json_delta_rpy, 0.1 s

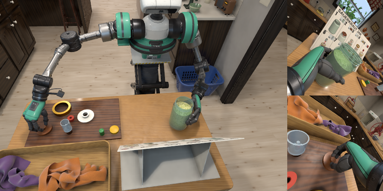R 553 -628 42, 8 -4 -100, 88 -46 9, 20, tips 15 27 125, 24 62 126, 6 62 125, -10 40 66, -22 39 60. L 584 50 89, 29 -94 -20, -96 -29 -1, 96, tips 15 11 123, 21 -103 125, 4 -99 126, -13 -99 122, -28 -94 107. Base. Camera 1068 -251 760, -67 14 -73, 15 99 5

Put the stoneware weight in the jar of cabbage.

{"right": {"grip": 0.03, "thumb": {"thumb_x": 0.5, "thumb_y": 7.2, "thumb_z": -2.1}, "index": {"index_x": -0.5, "index_y": -3.8, "index_z": -1.1}, "middle": {"middle_x": 0.0, "middle_y": -4.1, "middle_z": -1.5}, "ring": {"ring_x": 0.1, "ring_y": 0.6, "ring_z": -2.1}, "little": {"little_x": 0.8, "little_y": 0.0, "little_z": -2.1}}, "left": {"grip": 0.86, "thumb": {"thumb_x": 0.3, "thumb_y": 1.0, "thumb_z": -0.4}}}
